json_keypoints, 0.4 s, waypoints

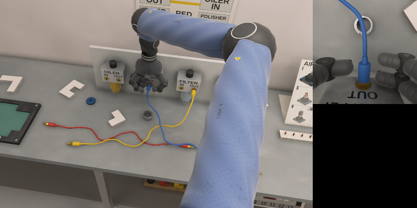R 922 -56 1013, -1 0 -100, -1 100 0, 32, tips 0 -28 158, 15 26 160, -15 26 160. Base. Camera 77 -196 1883, 66 8 -75, 16 -99 3
{"arm": {"points": [922.6, -55.5, 1132.7, 922.1, -81.5, 1012.7, 921.7, -30.0, 1012.6], "thumb": [0.0, -27.7, 158.4], "index": [15.2, 26.3, 159.9], "middle": [-15.2, 26.4, 159.9]}, "base": [0.0, 0.0, 0.000]}

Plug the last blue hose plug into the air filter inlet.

{"arm": {"points": [907.4, -57.5, 1157.9, 906.9, -83.2, 1038.0, 906.5, -32.2, 1037.9], "thumb": [0.0, -27.4, 158.4], "index": [15.2, 25.8, 160.0], "middle": [-15.2, 26.2, 159.8]}, "base": [0.0, 0.2, 0.000]}
